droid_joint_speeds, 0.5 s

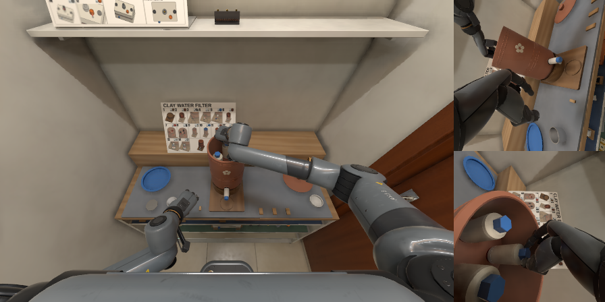R joints 49 35 -68 95 19 -51 16, 641 0 337, 43 -25 -87, 55 84 4, 9, tips 16 29 124, 25 62 124, 6 45 64, -14 42 56. L joints -17 55 -52 130 -34 -52 41, 365 165 253, 34 30 -89, -81 58 -12, 20, tips 17 -21 124, 26 -72 125, 6 -44 74, -13 -40 66. Torso joints 927. Base. Head 0 50. Camera 126 0 877, 64 0 -77, 0 -100 0

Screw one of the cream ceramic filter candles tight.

[0.00, 0.00, 0.00, 0.00, 0.00, 0.00, 0.00, 0.88, -0.010, -0.052, 0.017, 0.004, 0.044, 0.017, 0.000, 0.000, 0.000, 0.000, 0.000, 0.000, 0.00, 0.00, 0.00, 0.00, 0.00, 0.00, 0.00, 0.79, 0.000, 0.000, 0.000, 0.000, 0.000, 0.000, 0.000, 0.000, 0.000, 0.000, 0.000, 0.000, 0.000, 0.000, 0.000, 0.000, 0.00, 0.00]
